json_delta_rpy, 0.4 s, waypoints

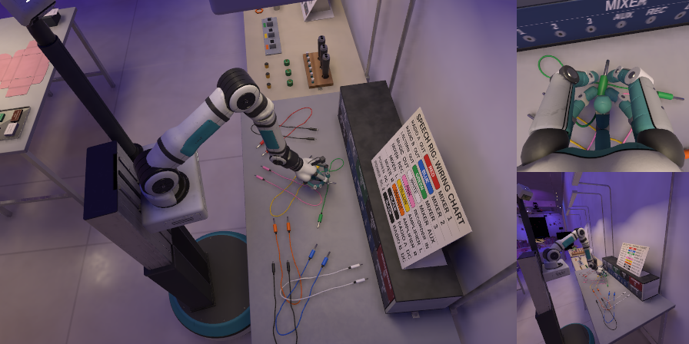R 621 55 924, 63 -22 -75, -76 -36 -54, 22, tips 0 -25 147, 24 -8 147, 5 11 143, 12 -17 93, -16 -4 146. Base. Camera 348 -665 2225, 1 54 -84, 97 -22 -13

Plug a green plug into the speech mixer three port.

{"arm": {"position": {"x": 52.1, "y": -4.7, "z": -25.2}, "rotation": {"roll": 0.2, "pitch": -0.1, "yaw": 9.5}, "grip": 0.12, "thumb": {"thumb_x": 0.0, "thumb_y": -0.2, "thumb_z": 0.1}, "index": {"index_x": 0.4, "index_y": 0.0, "index_z": 0.5}, "middle": {"middle_x": -6.4, "middle_y": -5.2, "middle_z": -4.5}, "ring": {"ring_x": -0.1, "ring_y": 0.1, "ring_z": 0.0}, "little": {"little_x": 7.0, "little_y": 3.5, "little_z": -3.7}}, "base": {"forward": 0.0, "left": 0.2, "turn_left": 0.0}}
